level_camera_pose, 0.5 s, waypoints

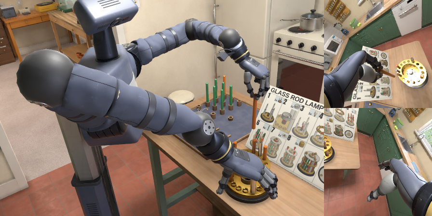R 142 552 541, 0 100 0, 100 0 -3, 96, tips 15 -12 123, 21 106 124, 4 106 125, -13 107 122, -28 104 102. L 281 527 962, 1 100 -1, -84 1 55, 4, tips 14 -36 124, 25 -55 126, 6 -54 125, -10 -43 56, -22 -42 50. Base. Camera 892, -5 49 87, 99 11 0
R536638385500600500600500497096t500500500i500500500m500500500r500500500l500500500 L570632491501600499416501555004t500500500i500500500m500500500r500500500l500500500 B500500500

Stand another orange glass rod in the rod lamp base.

R535638385 L569632461502600499430502572000t502486495i498509496m500504498l501501501
